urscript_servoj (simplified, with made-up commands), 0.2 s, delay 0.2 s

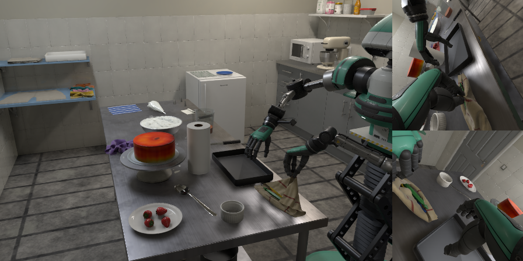R joints 44 63 -60 112 45 -42 31, 503 -189 961, 16 7 -98, 89 41 17, 80, tips 14 -1 125, 21 94 125, 4 94 126, -13 94 122, -28 96 107. L joints 35 28 -49 109 43 -67 -28, 453 -4 953, 31 7 -95, -23 97 0, 0, tips 15 -39 125, 22 -50 126, 4 -47 125, -12 -47 122, -28 -49 109. Torso joints 355. Base. Camera 1227 1047 1594, -31 -89 -34, -94 33 -1
right: servoj([0.7752, 1.1009, -1.0445, 1.9627, 0.7818, -0.7365, 0.5348])
right: rq_move(43)
right: set_thumb([0.014, -0.001, 0.125])
right: set_index([0.021, 0.094, 0.125])
right: set_middle([0.004, 0.094, 0.126])
right: set_ring([-0.013, 0.094, 0.122])
right: set_little([-0.028, 0.096, 0.107])
left: servoj([0.6100, 0.4812, -0.8528, 1.8982, 0.7589, -1.1646, -0.4848])
left: rq_move(255)
left: set_thumb([0.015, -0.039, 0.125])
left: set_index([0.022, -0.050, 0.126])
left: set_middle([0.004, -0.047, 0.125])
left: set_ring([-0.012, -0.047, 0.122])
left: set_little([-0.028, -0.049, 0.109])
set_torso([0.355])
set_base([0.000, 0.000, 0.0000])

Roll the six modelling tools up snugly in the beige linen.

right: servoj([0.7751, 1.1008, -1.0444, 1.9632, 0.7806, -0.7372, 0.5357])
right: set_thumb([0.015, -0.001, 0.125])
right: set_ring([-0.013, 0.095, 0.122])
left: servoj([0.5046, 0.5405, -0.9061, 2.0369, 0.5657, -1.1075, -0.4244])
left: set_thumb([0.017, -0.054, 0.120])
left: set_index([0.020, -0.040, 0.122])
left: set_middle([0.004, -0.044, 0.124])
